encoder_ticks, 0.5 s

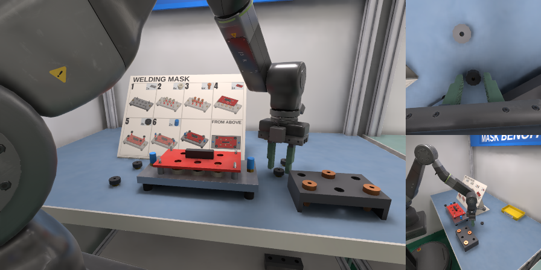R joints 22 51 81 0 49 3, 535 -259 29, -1 0 -100, -41 -91 0, 35. Torso joints 477. Base. Camera -9 -212 265, 92 28 -28, 28 -96 -2
2294,2623,2969,2048,2603,2079,35,477,0,0,2048

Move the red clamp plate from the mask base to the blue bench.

2251,2485,3021,2047,2686,2425,35,477,0,0,2048
